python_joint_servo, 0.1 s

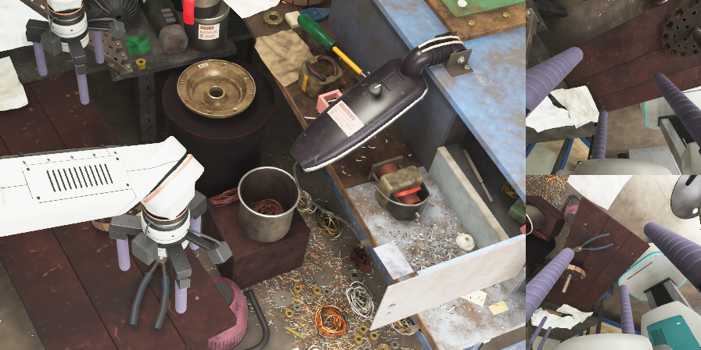R joints 159 -2 12 95 18 -76 35, 592 -139 683, 0 0 -100, 0 -100 0, 116. L joints 156 7 -14 100 17 -65 3, 576 382 619, 0 0 -100, 0 -100 0, 116. Torso joints 278. Camera 408 -729 1723, 30 54 -79, 92 -39 9
right.servo_j([2.772, -0.034, 0.213, 1.654, 0.318, -1.318, 0.603])
right.gripper.move(0.116)
left.servo_j([2.730, 0.122, -0.240, 1.745, 0.293, -1.133, 0.047])
left.gripper.move(0.116)
torso.move(0.278)

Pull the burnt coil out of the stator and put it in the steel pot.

right.servo_j([2.779, -0.034, 0.212, 1.646, 0.327, -1.336, 0.607])
left.servo_j([2.740, 0.120, -0.241, 1.739, 0.299, -1.152, 0.054])
torso.move(0.252)
